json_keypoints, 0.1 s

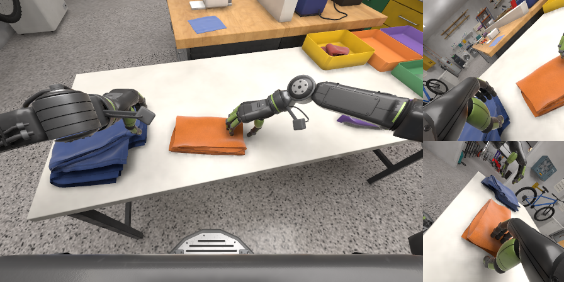R 464 -101 24, 1 19 -98, 4 98 19, 46, tips 15 18 124, 21 77 126, 4 81 125, -12 76 121, -28 78 109. L 416 193 142, 20 0 -98, -98 2 -20, 46, tips 15 -17 124, 21 -77 126, 4 -77 125, -13 -78 121, -27 -79 110. Base. Head 0 55. Camera 94 0 507, 57 0 -82, 0 -100 0
{"right": {"points": [463.0, -123.5, 141.9, 462.6, -133.8, 17.9, 465.0, -68.7, 30.2], "thumb": [15.2, 17.6, 124.3], "index": [20.6, 77.3, 125.6], "middle": [4.4, 80.5, 125.0], "ring": [-12.4, 76.3, 121.5], "little": [-27.8, 78.2, 108.8]}, "left": {"points": [392.1, 192.6, 259.2, 384.2, 193.6, 135.0, 448.6, 192.5, 148.3], "thumb": [14.7, -16.5, 124.2], "index": [21.1, -77.1, 125.6], "middle": [4.0, -77.3, 125.4], "ring": [-12.6, -77.6, 121.2], "little": [-27.5, -79.1, 109.7]}, "base": [0.0, 0.0, 0.000], "head": [-0.001, 0.961]}

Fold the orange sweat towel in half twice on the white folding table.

{"right": {"points": [462.9, -123.2, 140.2, 462.5, -132.3, 16.5, 464.8, -70.0, 28.1], "thumb": [15.4, 16.8, 124.3], "index": [21.2, 74.3, 125.4], "middle": [4.4, 77.1, 125.5], "ring": [-12.1, 77.0, 121.1], "little": [-27.9, 77.9, 109.0]}, "left": {"points": [392.1, 192.5, 259.2, 384.2, 193.4, 135.0, 448.8, 192.4, 148.3], "thumb": [14.9, -17.0, 124.3], "index": [21.0, -76.8, 125.6], "middle": [4.0, -77.4, 125.4], "ring": [-12.6, -77.8, 121.2], "little": [-27.4, -79.3, 109.7]}, "base": [-0.1, -0.1, 0.000]}
